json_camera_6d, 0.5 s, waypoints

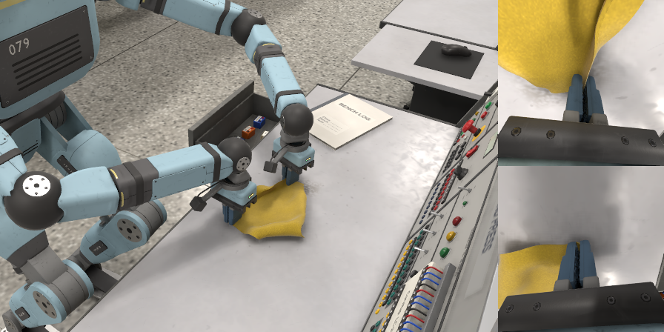R -37 115 1233, -3 79 61, -80 -38 46, 3. L 106 29 1352, -3 79 62, -67 -47 57, 3. Camera 1021, 3 -79 -61
{"right": {"position": [-0.037, 0.115, 1.233], "rotation": [-0.600, 0.475, -0.644, -0.800, -0.383, 0.462], "gripper": 0.003}, "left": {"position": [0.106, 0.029, 1.352], "rotation": [-0.738, 0.397, -0.546, -0.674, -0.473, 0.567], "gripper": 0.003}}

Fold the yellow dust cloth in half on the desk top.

{"right": {"position": [-0.020, 0.071, 1.190], "rotation": [-0.577, 0.488, -0.655, -0.816, -0.377, 0.438], "gripper": 0.005}, "left": {"position": [0.112, -0.022, 1.317], "rotation": [-0.676, 0.436, -0.595, -0.736, -0.437, 0.517], "gripper": 0.005}}
